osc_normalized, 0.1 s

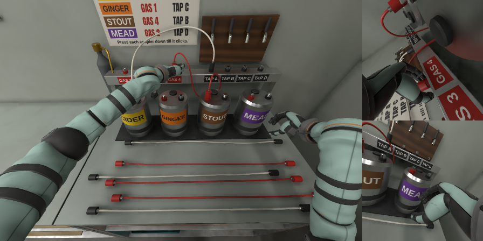R 533 -340 171, 35 27 -90, 89 -40 23, 34, tips 13 16 105, 17 63 106, 3 63 105. L 811 18 267, 97 10 -22, -13 98 -11, 34, tips 12 -17 104, 17 -63 105, 3 -63 105. Base. Head 0 32. Camera 216 -20 531, 70 1 -71, 0 -100 -2

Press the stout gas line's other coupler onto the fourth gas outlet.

[0.000, 0.000, 0.000, 0.000, 0.000, 0.000, 0.15, 0.000, 0.000, 0.000, 0.000, 0.000, 0.000, 0.000, 0.000, 0.000, -0.001, -0.004, 0.002, 0.014, 0.003, -0.003, 0.18, 0.000, 0.000, 0.000, 0.000, 0.000, 0.000, 0.000, 0.000, 0.000, 0.000, 0.000, 0.000, 0.000, 0.000]
